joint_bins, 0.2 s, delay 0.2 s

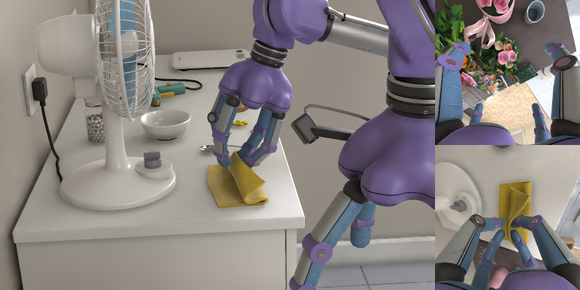R joints 33 11 76 43 -109 -95, 745 -365 878, 34 -5 -94, -55 80 -24, 23, tips 0 -22 179, 21 0 178, 0 21 178, -21 0 178. L joints 54 0 61 116 152 -154, 736 258 990, 0 0 -100, 0 -100 0, 195, tips 0 110 179, 110 0 179, 0 -110 179, -110 0 179. Camera 1038 788 1376, -21 -90 -37, -97 24 -4

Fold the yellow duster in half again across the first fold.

131 128 124 126 130 126 63 128 123 128 133 128 128 128 132 128 124 128 128 128 128 128 128 128 128 255 128 128 128 128 128 128 128 128 128 128 128 128
